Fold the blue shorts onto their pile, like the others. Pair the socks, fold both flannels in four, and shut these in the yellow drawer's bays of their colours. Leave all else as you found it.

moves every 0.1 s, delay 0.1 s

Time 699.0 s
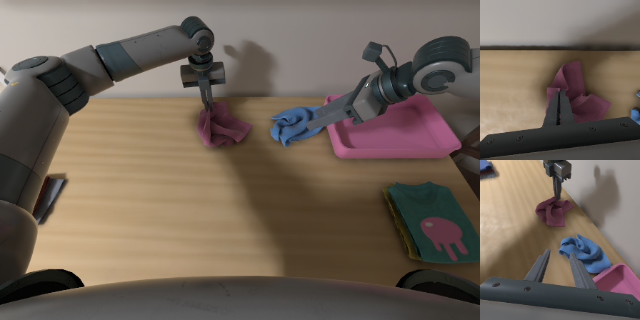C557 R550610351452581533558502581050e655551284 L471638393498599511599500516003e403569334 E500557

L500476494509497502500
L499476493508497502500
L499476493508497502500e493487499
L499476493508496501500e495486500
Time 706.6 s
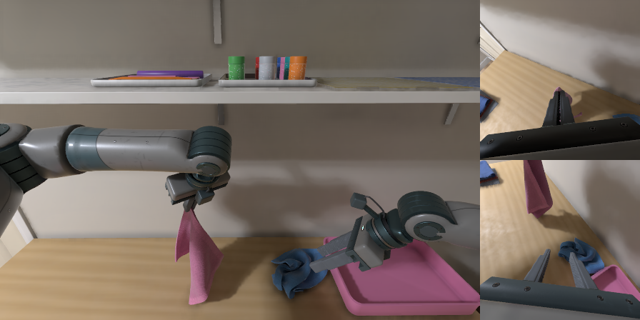C525 R550621348452581533559502581050e654562280 L464593367466581548582501557003e402539329 E500525

hold
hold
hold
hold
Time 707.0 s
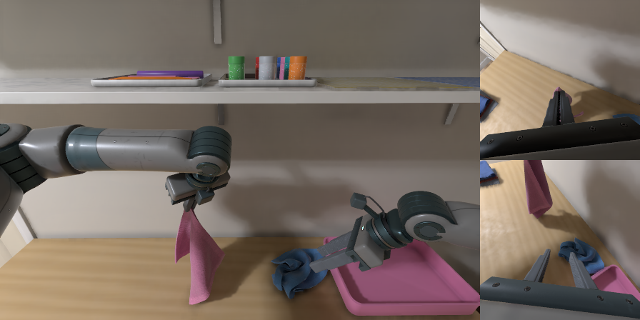C525 R550621348452581533559502581050e654562280 L464593367466581548582501557003e402539329 E500525

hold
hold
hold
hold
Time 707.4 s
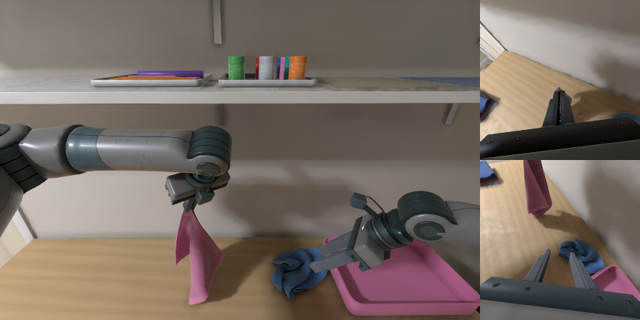C525 R550621348452581533559502581050e654562280 L464593367466581548582501557003e402539329 E500525

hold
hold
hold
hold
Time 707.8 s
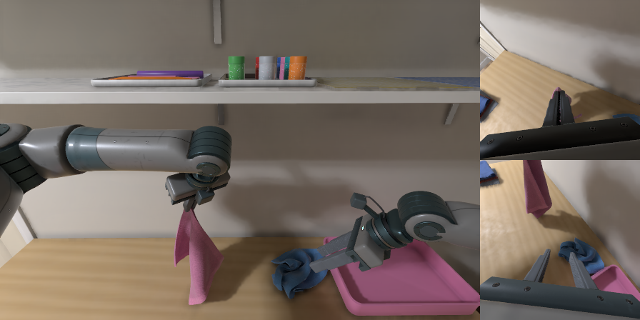C525 R550621348452581533559502581050e654562280 L464593367466581548582501557003e402539329 E500525

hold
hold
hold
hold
